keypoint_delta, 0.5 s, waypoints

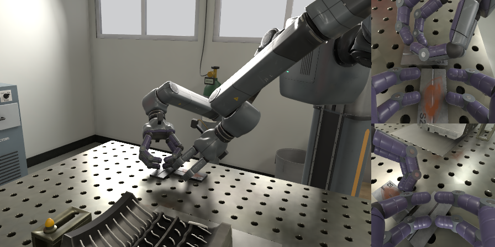R -60 376 812, 17 64 -75, -97 0 -23, 4, tips 22 -12 156, 22 12 156, -22 12 156, -22 -12 156. L 12 383 816, -58 77 29, 45 0 89, 40, tips 22 30 156, 22 -29 156, -22 -30 156, -22 31 156. Camera 402, 1 27 96, 100 -4 0

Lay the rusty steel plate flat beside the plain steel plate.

R500505500504500501496500499t500500500i500501501m500500500r500499502 L499500500508500514494499484t500507508i500490509m500513505r500485503
